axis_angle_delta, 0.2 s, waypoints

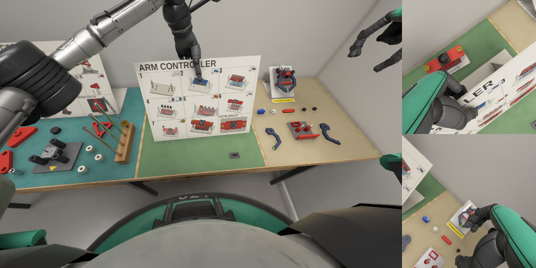R 385 -459 1183, 0 0 -100, 98 18 0, 51, tips 15 14 124, 24 80 125, 7 80 125, -10 40 66, -21 39 59. L 507 -46 1070, -58 -17 -80, -81 15 56, 0, tips 16 -38 124, 21 -52 126, 5 -50 125, -12 -47 119, -27 -49 109. Base. Head -6 56. Camera 92 -7 1367, 52 -6 -85, -10 -99 0

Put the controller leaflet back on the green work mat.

right thumb: 0.0 0.0 0.0; index: 0.0 0.1 0.0; middle: 0.0 0.0 0.0; ring: 0.0 0.0 -0.1; little: -0.1 0.0 -0.1
left position: 0.6 0.0 -0.4; rotation: 0.11 0.99 -0.01 1.1; thumb: 0.0 -2.3 -1.0; index: -0.2 1.4 -0.6; middle: 0.0 0.6 -0.3; ring: 0.0 0.3 -0.1; little: 0.0 0.0 0.0
base: 0.0 0.0 0.0
